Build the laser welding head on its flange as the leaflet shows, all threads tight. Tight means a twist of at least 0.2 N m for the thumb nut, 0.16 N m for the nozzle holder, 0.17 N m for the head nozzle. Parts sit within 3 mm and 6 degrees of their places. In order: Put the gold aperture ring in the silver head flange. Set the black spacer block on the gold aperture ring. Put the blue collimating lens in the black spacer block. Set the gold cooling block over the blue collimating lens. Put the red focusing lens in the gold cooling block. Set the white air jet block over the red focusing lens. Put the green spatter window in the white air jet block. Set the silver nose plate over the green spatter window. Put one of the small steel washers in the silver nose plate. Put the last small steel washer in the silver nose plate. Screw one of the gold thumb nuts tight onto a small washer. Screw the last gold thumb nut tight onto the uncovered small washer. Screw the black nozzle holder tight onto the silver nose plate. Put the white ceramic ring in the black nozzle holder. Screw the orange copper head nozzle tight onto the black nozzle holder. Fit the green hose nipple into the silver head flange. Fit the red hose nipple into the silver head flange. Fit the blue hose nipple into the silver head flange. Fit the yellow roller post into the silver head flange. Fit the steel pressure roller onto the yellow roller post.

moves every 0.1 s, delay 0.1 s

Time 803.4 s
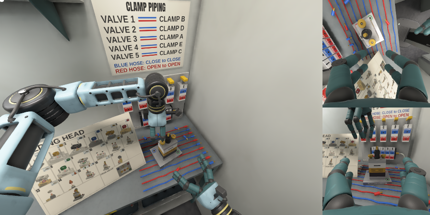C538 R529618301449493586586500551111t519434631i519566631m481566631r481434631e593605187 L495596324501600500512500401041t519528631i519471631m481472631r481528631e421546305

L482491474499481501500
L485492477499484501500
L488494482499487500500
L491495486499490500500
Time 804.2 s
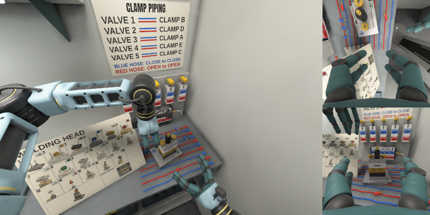C538 R529618301449493586586500551111t519434631i519566631m481566631r481434631e593605188 L489593315500600499535499406041t519529631i519471631m481471631r481529631e414544302

hold
B498502500
B494508500
B488518500
B481528500
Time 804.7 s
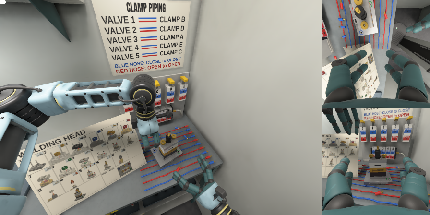C538 R528619300449493586586501551111t519434631i519566631m481566631r481434631e591605187 L488593314500600499535499406041t519529631i519471631m481471631r481529631e412544301

B474536500
B469543501
B465548501
B462552501
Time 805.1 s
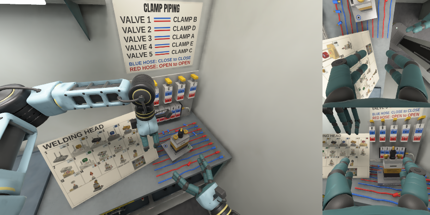C538 R529618300449493586586500551111t519434631i519566631m481566631r481434631e596605189 L489593314500600499535499406041t519529631i519471631m481471631r481529631e417544304

B461554500
B461555500
B461554500
B463551501
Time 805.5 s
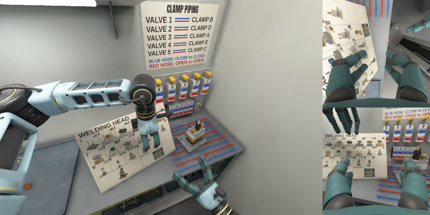C538 R529618301449493586586500551111t519434631i519566631m481566631r481434631e593605188 L489593315500600499535499406041t519529631i519471631m481471631r481529631e414544302

B467546501
B472540501
B477532500
B483523500
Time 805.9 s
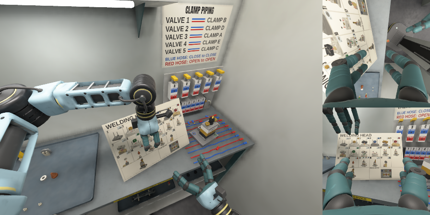C538 R530618301449493586586500551111t519434631i519566631m481566631r481434631e594606188 L489593315501600499535499406041t519529631i519471631m481471631r481529631e415544303

B490514500
L503500500
hold
hold
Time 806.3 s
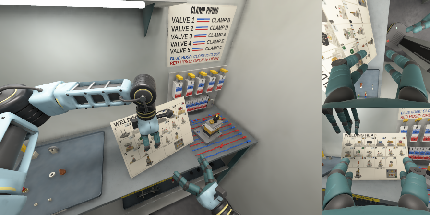C538 R530618301449493586586500551111t519434631i519566631m481566631r481434631e594605188 L489593315501600499535499406041t519529631i519471631m481471631r481529631e415544303

hold
hold
hold
hold
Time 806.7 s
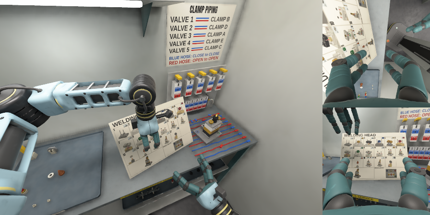C538 R529618301449493586586500551111t519434631i519566631m481566631r481434631e593605188 L489593315500600499535499406041t519529631i519471631m481471631r481529631e414544302

hold
L495499498
L489499496
L480498494500499500500
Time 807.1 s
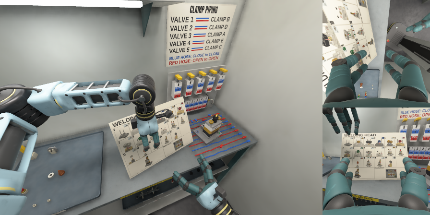C538 R529618301449493586586500551111t519434631i519566631m481566631r481434631e593605187 L487593314500600499535499406041t519529631i519471631m481471631r481529631e412544301

L472498492500498500500
L462497490
L454496488500497500500
L449496487
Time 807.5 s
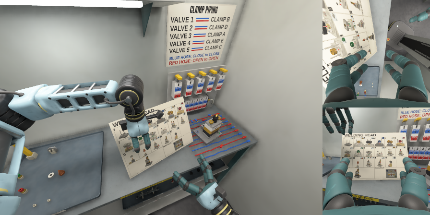C538 R529618301449493586586500551111t519434631i519566631m481566631r481434631e593605188 L477592312501600500537499407041t519529631i519471631m481471631r481529631e403545296

L446495486500497500500
L444496486500497501500
L444496487500497501500
L444499488499497501500
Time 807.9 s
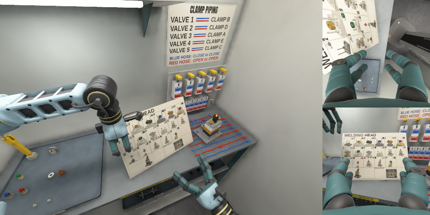C538 R529618301449493586586500551111t519434631i519566631m481566631r481434631e594605188 L460591308501600500540500408041t519529631i519471631m481471631r481529631e389548283

L444503490499497501500
L444508493499497501500
L444512495500497501500
L444516496500497501500
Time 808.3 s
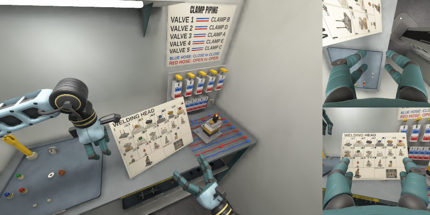C538 R529618301449493586586500551111t519434631i519566631m481566631r481434631e594605188 L441594306501600500543499410041t519529631i519471631m481471631r481529631e380553266

L445517496500497501500
L445517496500497501500
L445517497500497501500e493512453
L446517498500497501500
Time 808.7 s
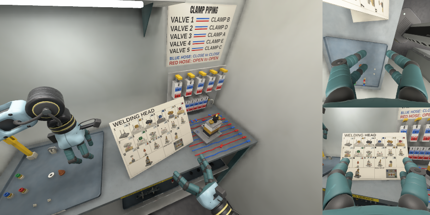C538 R529618301449493586586500551111t519434631i519566631m481566631r481434631e594605188 L426598305502600500546499411041t519529631i519471631m481471631r481529631e375557250

L446517499500497501500
L445517499500497501500e500508465
Re499496500 L444517499500496501500
L445519499e502506472
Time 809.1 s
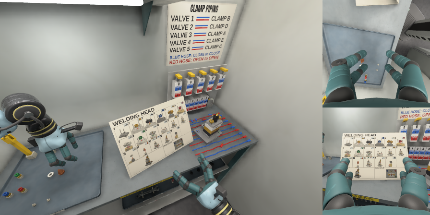C538 R529617301449493586586500551111t519434631i519566631m481566631r481434631e594605188 L409602305502600499549499413041t519529631i519471631m481471631r481529631e375558238

Re499495501 L447521498500497502500
L450525498500497501500e503508480
L451528498500497501500
L452531498501497501500
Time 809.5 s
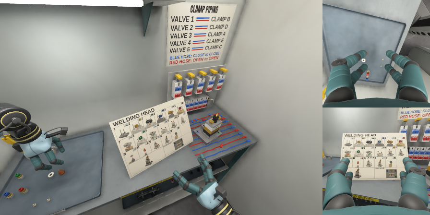C538 R529618301449493586586500551111t519434631i519566631m481566631r481434631e594605188 L393611305502600499551498414041t519529631i519471631m481471631r481529631e376559231

L452533498501497501500
L452533498500497502500e501502494
L452532498500497502500
L452532498500497501500
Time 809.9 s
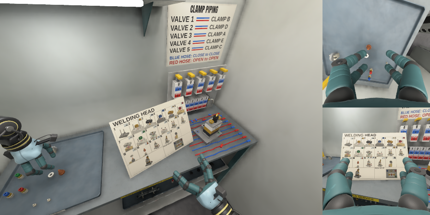C538 R529617301449493586586500551111t519434631i519566631m481566631r481434631e594605188 L378621304501600499554499416041t519529631i519471631m481471631r481529631e376560229

L452532498501497501500
L456534498501497501500
L462535498
L474535499e499504511
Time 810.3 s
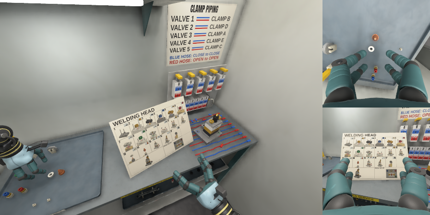C538 R529617301449493586586500551111t519434631i519566631m481566631r481434631e594605188 L364631304502600499557498418041t519529631i519471631m481471631r481529631e376559231

L485534500
L494528501
L498523500500499501500
L499514500
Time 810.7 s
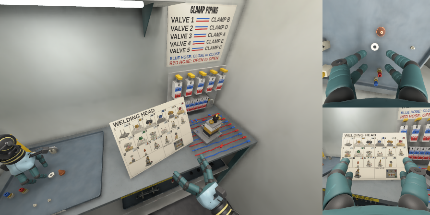C538 R529618301449493586586500551111t519434631i519566631m481566631r481434631e594605188 L360643304501600499557499418041t519529631i519471631m481471631r481529631e376561234

hold
hold
hold
hold
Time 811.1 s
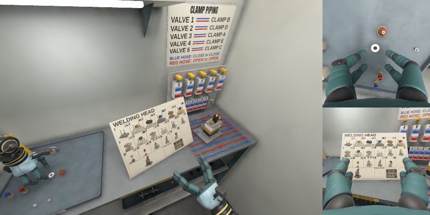C538 R529618301449493586586500551111t519434631i519566631m481566631r481434631e594605188 L360644304501600499558499418041t519529631i519471631m481471631r481529631e376561235

hold
hold
L502499500
L503499500
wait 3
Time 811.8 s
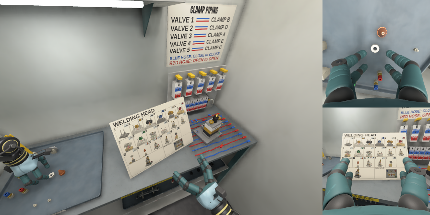C538 R529618301449493586586500551111t519434631i519566631m481566631r481434631e594605188 L361644304501600499558499418041t519529631i519471631m481471631r481529631e376561235

L501499500
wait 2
L501500500
L500501500i500501500m500501500r500499500
L499503500
L499505500t500499500
L498507499t500495499i500506499m500506499r500494499
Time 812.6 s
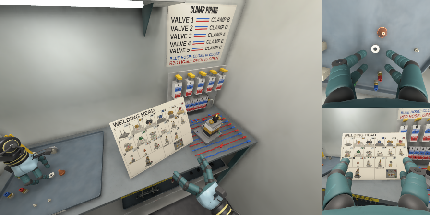C538 R529618301449493586586500551111t519434631i519566631m481566631r481434631e594605188 L360645304501600499558499418041t519529631i519472631m481472631r481528631e376561236

L498508499t500499500i500500501m500501500r500499500
L498509499t500496499i500506499m500506499r500494499
L499510499t500501500i500499500m500499500r500501500
L499511499i500499500
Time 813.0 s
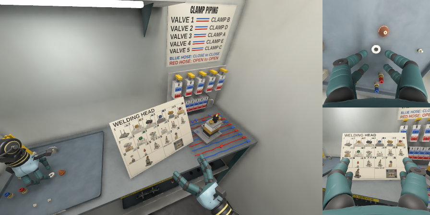C538 R529618301449493586586500551111t519434631i519566631m481566631r481434631e594605188 L359648304501600499558499418033t519525631i519476631m481476630r481524630e375561237

L499511499
L500511499
L501509499
L501507500
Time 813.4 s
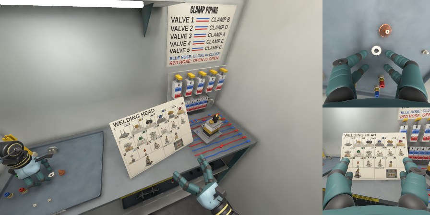C538 R529618301449493586586500551111t519434631i519566631m481566631r481434631e594605188 L359651304501600499558499418037t519527631i519474631m481474631r481526631e375561239

hold
L501502500
hold
hold
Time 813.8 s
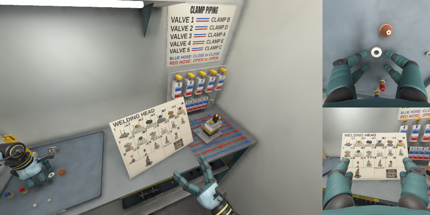C538 R529618301449493586586500551111t519434631i519566631m481566631r481434631e594605188 L359653304501600499558499418037t519527631i519474631m481474631r481526631e375561239

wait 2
L500500499t500495499i500509498m500508498r500492498
Lt500498500i500502500m500502500r500498500
L500501499t500493499i500512498m500511498r500489498
Lt500501501i500499501m500498501r500502501
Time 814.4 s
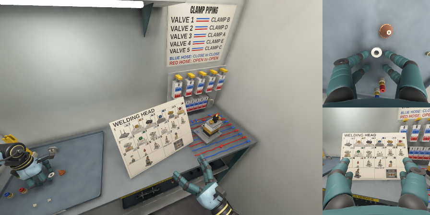C538 R529618301449493586586500551111t519434631i519566631m481566631r481434631e594605188 L359653304501600499558499418028t519523630i519479630m481479630r481522630e375561240

L501501499t500501501i500497501
L501501499
L501499499
Lt500502500
